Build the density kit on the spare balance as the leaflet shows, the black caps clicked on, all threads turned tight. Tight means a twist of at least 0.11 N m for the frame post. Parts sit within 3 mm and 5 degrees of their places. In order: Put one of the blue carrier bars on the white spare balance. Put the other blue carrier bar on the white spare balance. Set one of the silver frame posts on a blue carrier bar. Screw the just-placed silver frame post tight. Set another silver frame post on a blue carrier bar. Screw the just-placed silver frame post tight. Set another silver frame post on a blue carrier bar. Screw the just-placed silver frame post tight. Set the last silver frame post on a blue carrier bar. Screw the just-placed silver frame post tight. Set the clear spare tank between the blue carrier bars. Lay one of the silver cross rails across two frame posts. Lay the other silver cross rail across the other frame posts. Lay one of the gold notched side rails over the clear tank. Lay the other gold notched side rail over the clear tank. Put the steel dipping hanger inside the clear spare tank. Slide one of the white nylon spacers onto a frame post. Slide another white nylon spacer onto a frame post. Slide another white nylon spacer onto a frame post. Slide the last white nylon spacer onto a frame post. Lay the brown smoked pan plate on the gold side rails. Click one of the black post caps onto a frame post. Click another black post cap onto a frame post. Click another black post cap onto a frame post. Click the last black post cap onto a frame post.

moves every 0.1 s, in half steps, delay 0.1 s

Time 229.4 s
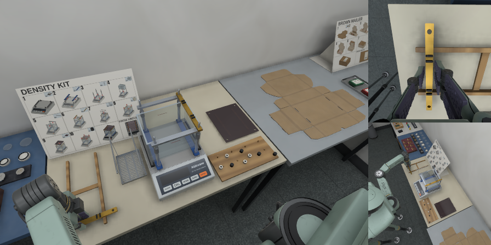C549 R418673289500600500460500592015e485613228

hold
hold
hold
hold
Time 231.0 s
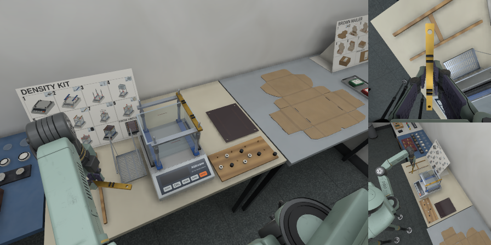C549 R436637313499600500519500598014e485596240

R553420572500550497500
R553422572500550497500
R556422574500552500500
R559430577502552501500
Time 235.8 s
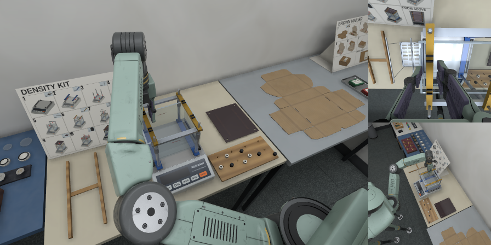C549 R469619357500600500592500540030e483590274

R498452499
R489454491
R472468480
R451496468500500500540
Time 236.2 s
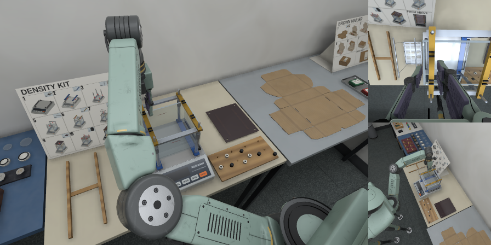C549 R467610356500600500592500540030e486586276

R436522458500500500540
R433550455500500500540
R441576462500500500540
R453588469499500502540
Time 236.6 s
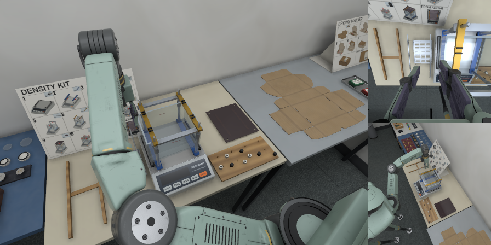C549 R454617347500600500592499540045e484589270

R470582480499500502540
R483566489500500500535
R494546495e490530487
R498524499
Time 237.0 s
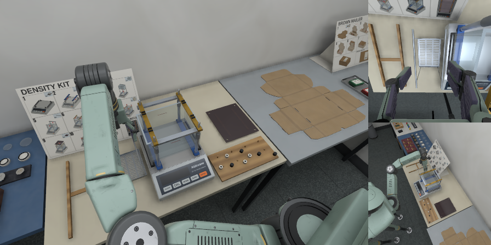C549 R448634343500600500592500540085e479600263

R500508500
hold
hold
R500508500
R500520500
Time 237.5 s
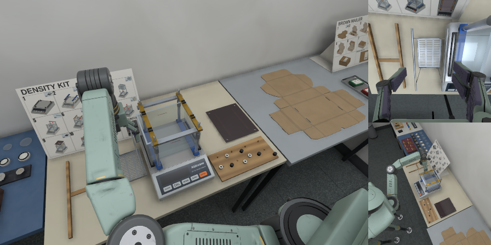C549 R448635343500600500592500540093e479601262

R500538500
R500552500502500501500
R498556499
R498552499
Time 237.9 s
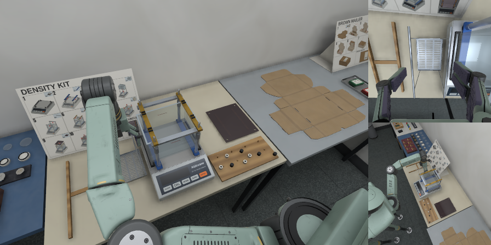C549 R448645343500600500592500540093e478606260

R500538500
R500524500
R500512500
hold
